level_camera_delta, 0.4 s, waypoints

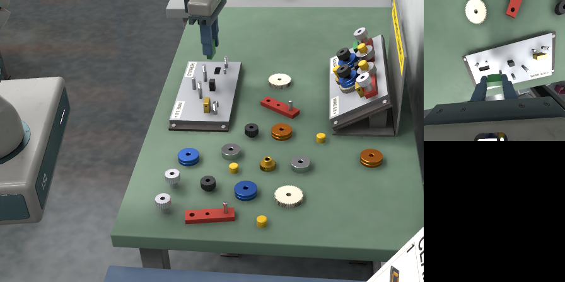R -49 694 1263, -1 100 0, -30 -1 -95, 29. Base. Camera 790, -4 60 80, 100 7 0

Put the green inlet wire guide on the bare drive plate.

R508542526500481500490 B500500500
